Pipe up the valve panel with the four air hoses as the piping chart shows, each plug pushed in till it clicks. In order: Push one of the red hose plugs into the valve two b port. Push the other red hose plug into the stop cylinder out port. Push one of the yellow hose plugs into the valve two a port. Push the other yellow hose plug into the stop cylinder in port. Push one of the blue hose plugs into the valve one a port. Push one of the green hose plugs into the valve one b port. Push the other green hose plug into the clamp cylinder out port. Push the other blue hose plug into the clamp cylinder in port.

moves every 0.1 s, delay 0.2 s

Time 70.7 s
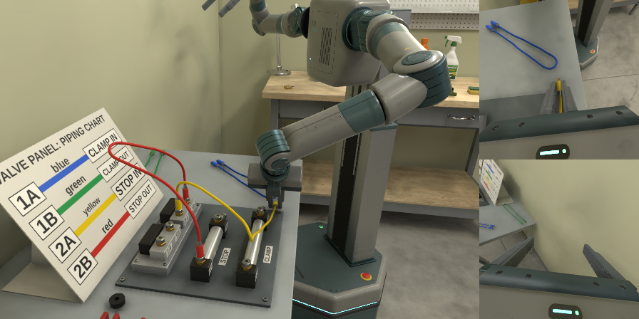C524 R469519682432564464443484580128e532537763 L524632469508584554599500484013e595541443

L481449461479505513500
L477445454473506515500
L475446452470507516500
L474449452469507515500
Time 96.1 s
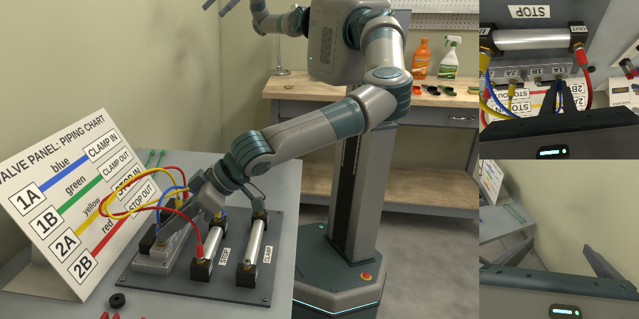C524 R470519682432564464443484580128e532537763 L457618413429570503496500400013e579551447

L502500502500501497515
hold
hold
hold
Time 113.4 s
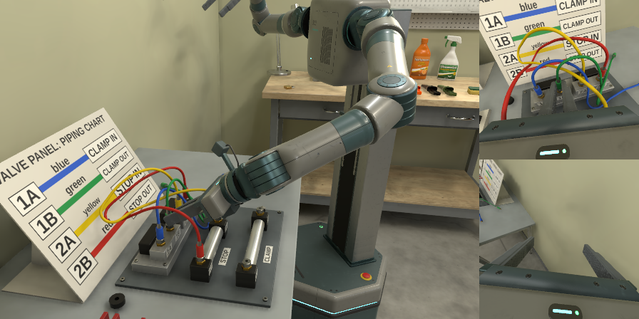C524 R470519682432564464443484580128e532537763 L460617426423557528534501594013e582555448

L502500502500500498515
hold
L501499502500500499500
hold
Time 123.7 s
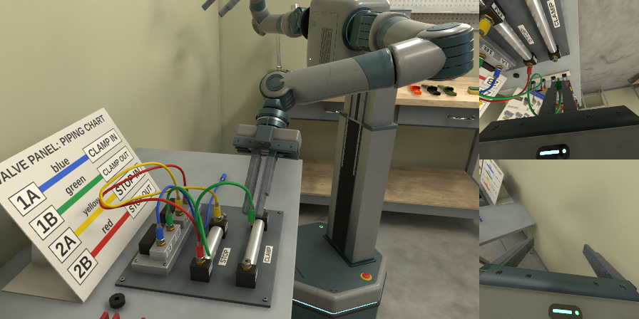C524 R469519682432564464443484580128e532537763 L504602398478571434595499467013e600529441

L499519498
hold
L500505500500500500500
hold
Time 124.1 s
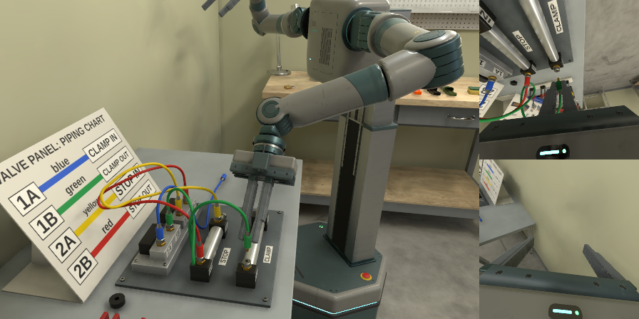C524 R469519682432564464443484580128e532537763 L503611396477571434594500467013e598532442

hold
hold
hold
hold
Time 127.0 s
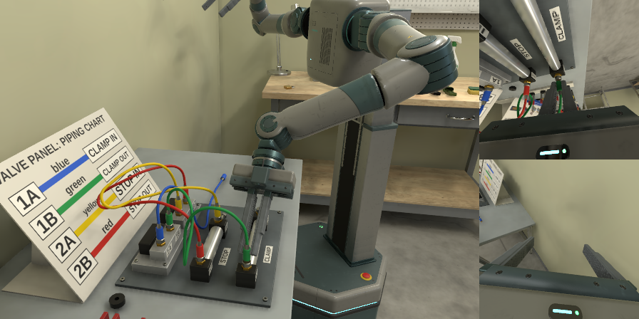C524 R470519682432564464443484580128e532537763 L503618396477570433595500468013e595535442

hold
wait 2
L502506502e497496500
L502501502
L502500502
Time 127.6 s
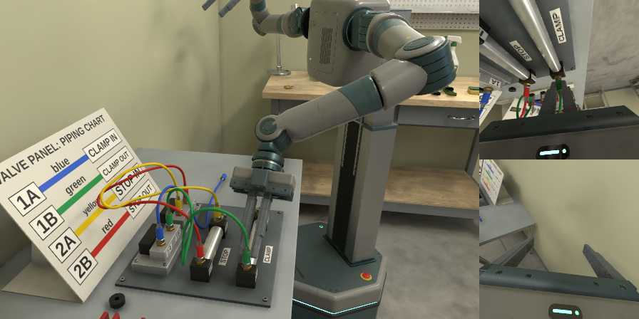C524 R469519682432564464443484580128e532537763 L503619396477570433595500468013e594535442

L502500502503500499515
hold
L501498502
hold
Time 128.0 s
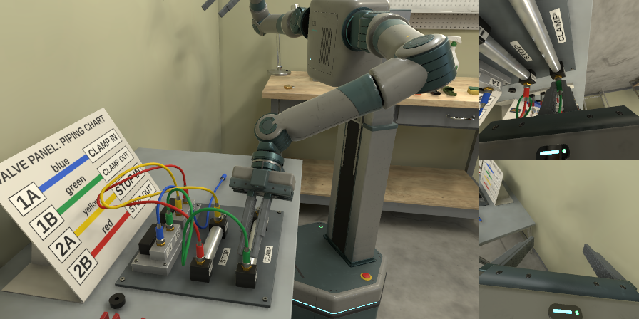C524 R469519682432564464443484580128e532537763 L503620396478572434595500467028e594534442

L501497502
L502493506
L505486511
L508477520
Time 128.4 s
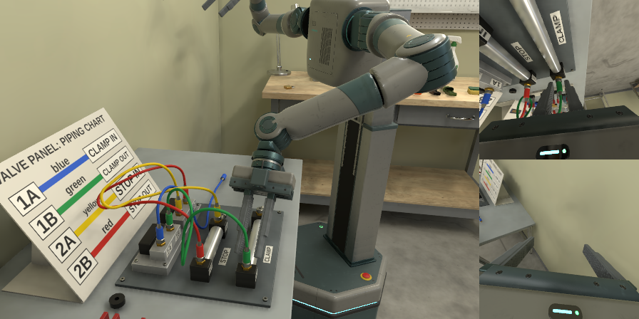C524 R469519682432564464443484580128e532537763 L503619397478573435595500468028e595533442

L510468528
L512459538502500500500
L512455546505500499500
L509460555514500497500
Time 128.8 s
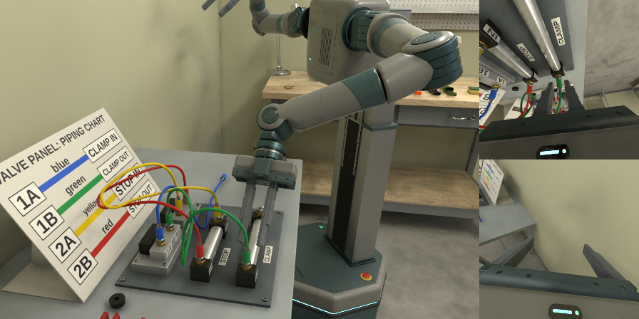C524 R469519682432564464443484580128e532537763 L505612403478573435595500467028e600531441

L504470563523499495500
L496480571530499493500
L490488577534499493500e476485502
L486494581534499492500
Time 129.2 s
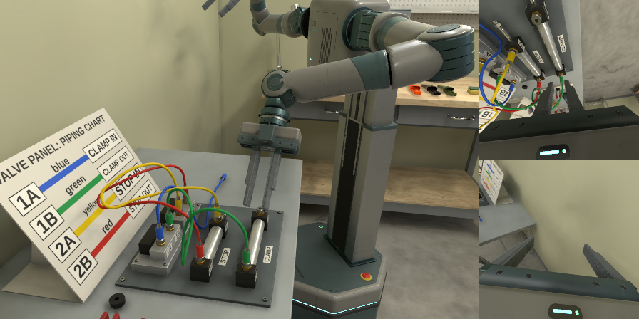C524 R470519682432564464443484580128e532537763 L507601419480582446595502468028e602527441

L483498583534498492500
L481502584533498492500
L480505584532498492500
L479509583531499492500
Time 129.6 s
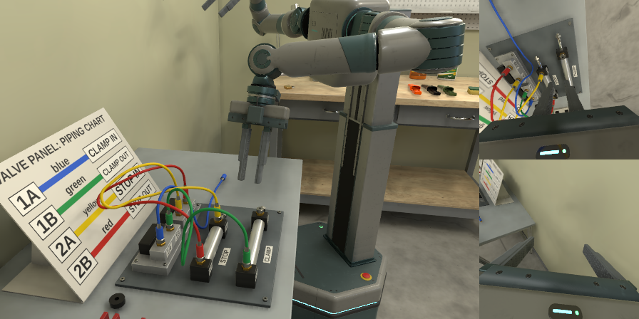C524 R469519682432564464443484580128e532537763 L503599444488597478595505471028e593524442

L478512582531499492500e455506509
L478515581531498492500
L478517580531498492500
L478521578532498491500
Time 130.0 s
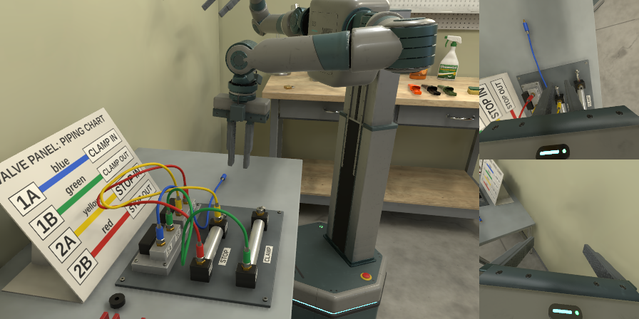C524 R469519682432564464443484580128e532537763 L497602469497599510596505474028e579525445

L479525575533498491500
L481529570534498490500
L483532563533498490500
L488534551527499492500
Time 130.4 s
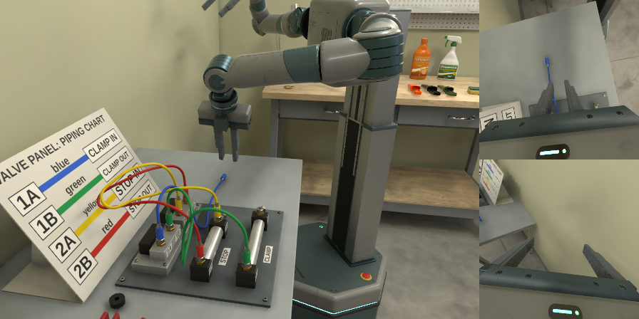C524 R469519682432564464443484580128e532537763 L490609493507590542597503477028e566534449

L491534539520499494500e473537519
L495529526512499497500
L498523516
L500515508
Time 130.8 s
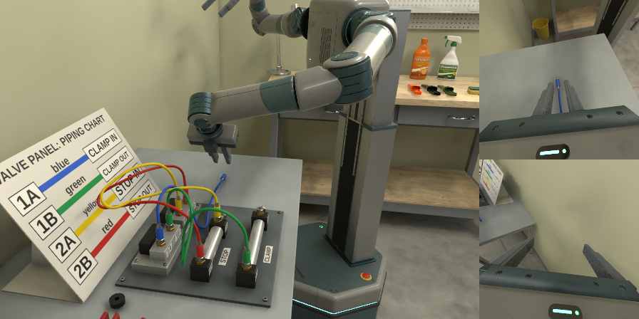C524 R469519682432564464443484580128e532537763 L486620509514574566598500479028e557546455

L501509503501500500500
hold
L501502500
hold
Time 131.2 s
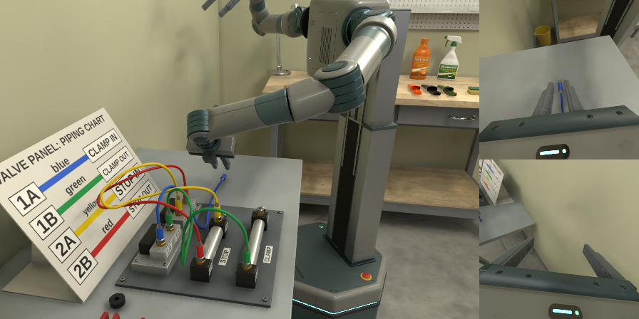C524 R469519682432564464443484580128e532537763 L486625512515572568598500479028e556549456

hold
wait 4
L502499499
hold
hold
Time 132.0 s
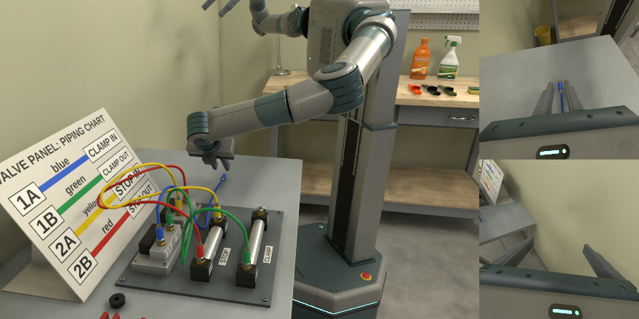C524 R469519682432564464443484580128e532537763 L486625512515571568598500479028e556550456

L503507503499499501500
L503515506498498501500
L504523510497498501500
L504525511
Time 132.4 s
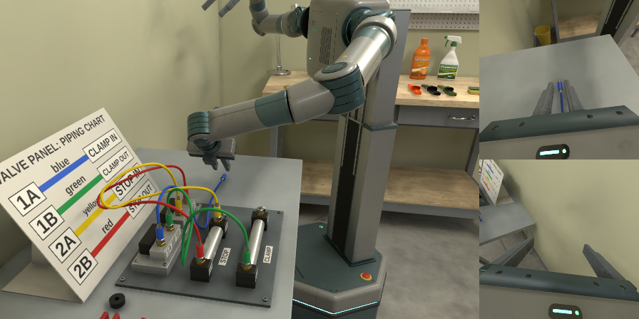C524 R469519682432564464443484580128e532537763 L486627512514572568598500480028e556550456

L503521510
L503516507
L502509504
L501505502
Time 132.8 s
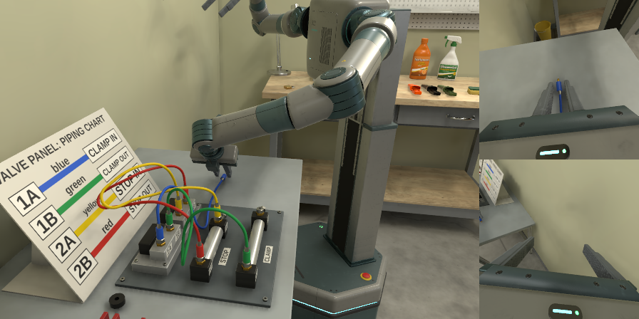C524 R469519682432564464443484580128e532537763 L487634515513573567598500481028e556553457

L501502501
hold
hold
L501499500500500500472
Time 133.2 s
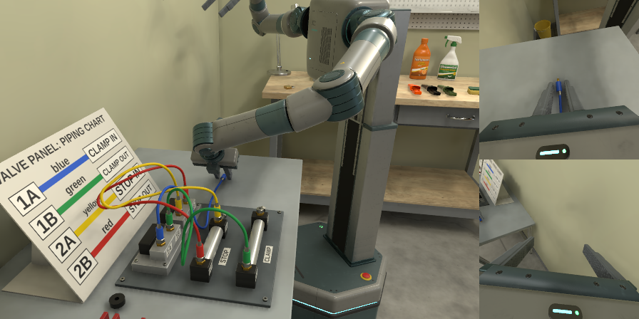C524 R469519682432564464443484580128e532537763 L487636516513573567598500481028e556554457

hold
hold
hold
hold
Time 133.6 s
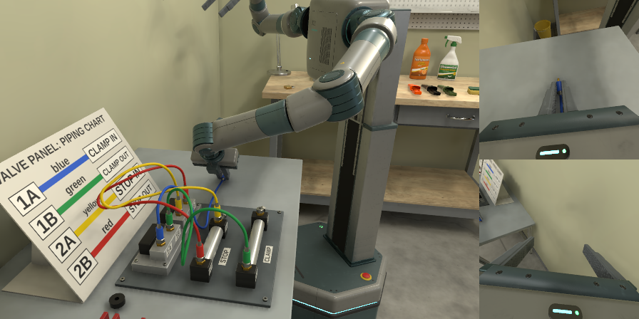C524 R469519682432564464443484580128e532537763 L487636516513574567598500481013e556554457

hold
L501491500
L502482499
L503469496499500500500
L505459491496500501500e509473489
L507450483488500503500e513459485
L510446475480500504500e518448483
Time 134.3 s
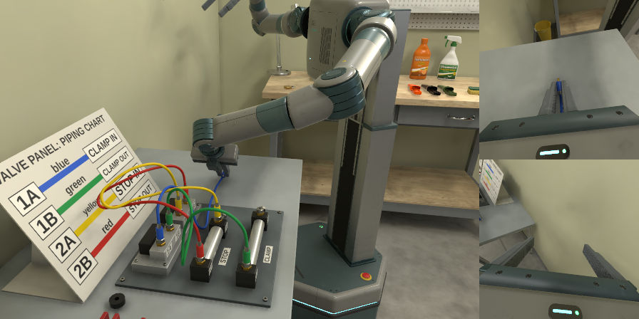C524 R469519682432564464443484580128e532537763 L487630515513574566598500481013e558550455

L514446467473501505500
L517449460469501506500
L519455453466501507500
L520461447465500507500
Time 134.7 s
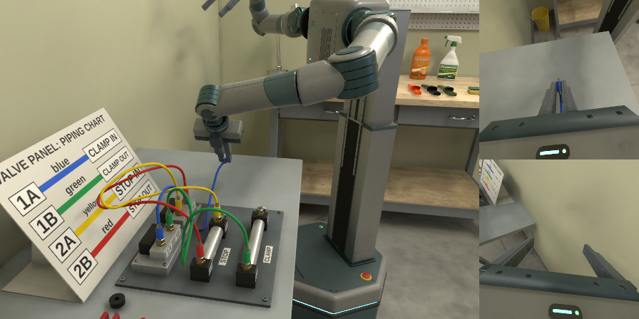C524 R469519682432564464443484580128e532537763 L490614508509586549598501481013e564534450

L521467443465500507500
L522472440465500506500
L523478438465500506500e523478494
L524484437464500506500e521483495
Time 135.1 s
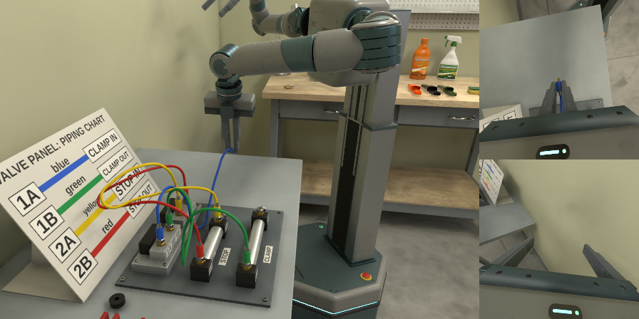C524 R469519682432564464443484580128e532537763 L496602492501599515598502480013e573523447

L524490437464500506500
L523495438464500506500
L522501441464500506500
L521507444464500506500
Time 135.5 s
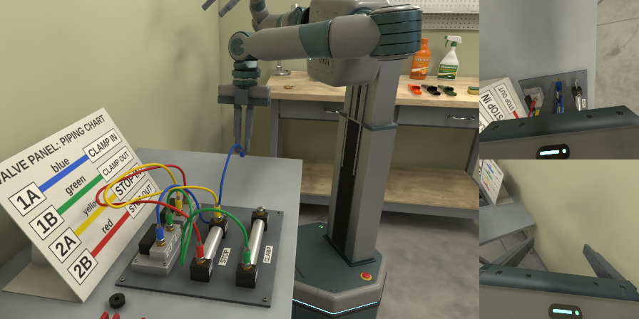C524 R469519682432564464443484580128e532537763 L503598472494597478598501480013e580519445

L519515449465501506500
L518521454468501506500
L515528462476501505500e498519500
L512531471485500503500
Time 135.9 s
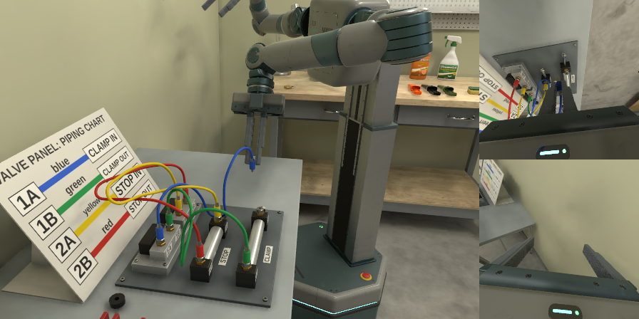C524 R469519682432564464443484580128e532537763 L508600455488582444598500479013e582523444

L508530481
L505525490
L503517496
hold
